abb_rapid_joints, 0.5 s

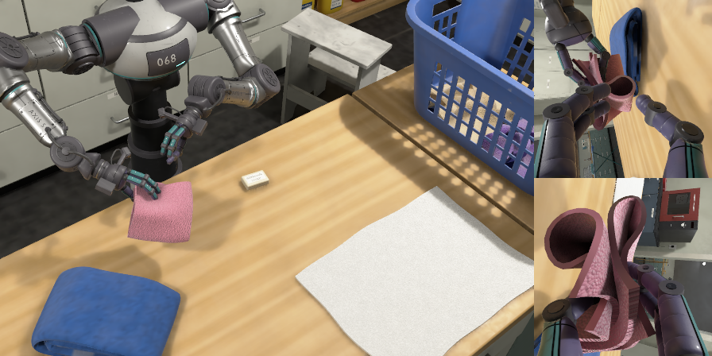R joints 146 53 10 99 -127 24 56, 447 -245 146, 74 58 -34, 26 21 94, 8, tips 0 -15 96, 8 5 97, -8 3 97. L joints 57 3 123 101 -142 -53 18, 364 -158 136, 44 -84 -31, -15 28 -95, 18, tips 0 15 96, 8 -14 97, -8 -14 97. Torso joints 299. Camera 1234 -649 1076, -53 46 -71, 61 79 5
T_ROB_R: MoveAbsJ [145.5,52.8,9.6,98.8,-126.6,23.8,56.1], vmax, fine, tool0;
T_ROB_R: g_MoveTo 8.0;
T_ROB_R: Set_thumb [0.0,-15.5,96.1];
T_ROB_R: Set_index [7.6,4.6,97.4];
T_ROB_R: Set_middle [-7.6,3.0,97.4];
T_ROB_L: MoveAbsJ [57.4,2.5,123.1,101.0,-141.9,-53.1,18.0], vmax, fine, tool0;
T_ROB_L: g_MoveTo 18.3;
T_ROB_L: Set_thumb [0.0,15.3,96.1];
T_ROB_L: Set_index [7.6,-14.4,96.6];
T_ROB_L: Set_middle [-7.6,-14.2,97.0];
Set_torso [298.9];

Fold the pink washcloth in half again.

T_ROB_R: MoveAbsJ [123.5,59.2,28.9,98.6,-117.3,19.0,36.2], vmax, fine, tool0;
T_ROB_R: g_MoveTo 0.0;
T_ROB_R: Set_thumb [0.0,5.8,85.9];
T_ROB_R: Set_index [7.6,-12.7,87.4];
T_ROB_R: Set_middle [-7.6,-13.6,87.9];
T_ROB_L: MoveAbsJ [51.5,8.4,120.5,102.5,-140.3,-42.5,12.9], vmax, fine, tool0;
T_ROB_L: g_MoveTo 25.7;
T_ROB_L: Set_thumb [0.0,18.9,96.1];
T_ROB_L: Set_index [7.6,-18.3,96.6];
T_ROB_L: Set_middle [-7.6,-18.0,97.0];
